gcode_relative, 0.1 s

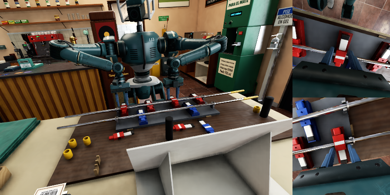R 331 -177 75, 26 0 -96, 0 -100 0, 42. L 331 133 74, 0 -1 -100, -1 100 -1, 46. Base. Camera 1054 -136 438, -90 13 -43, 17 98 -7

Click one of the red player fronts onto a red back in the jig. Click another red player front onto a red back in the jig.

T1 G91 G1 X8.7 Y-0.1 Z11.2 A-0.6 B5.2 C0.0 S41.7
T2 G91 G1 X18.4 Y-2.7 Z6.8 A0.0 B0.0 C5.6 S46.0
